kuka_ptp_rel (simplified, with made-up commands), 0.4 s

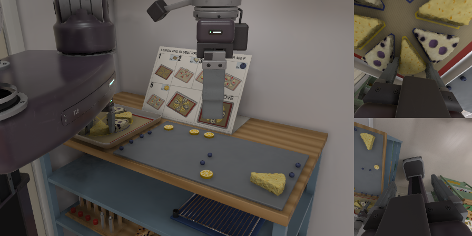R joints -28 9 21 112 0 38 28, 347 -34 325, 0 0 -100, 0 -100 0, 94. L joints 109 57 32 90 -4 1 -20, -48 502 25, 0 -1 -100, 100 -8 0, 73. Torso joints 880. Base. Camera 342 -503 480, -10 92 -37, 99 11 -1

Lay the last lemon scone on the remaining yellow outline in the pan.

R: PTP_REL {A1 0.05, A2 -0.01, A3 0.02, A4 0.02, A5 0.02, A6 -0.04, A7 -0.07}
L: PTP_REL {A1 -0.12, A2 -1.07, A3 0.01, A4 0.91, A5 0.13, A6 0.15, A7 -0.01}
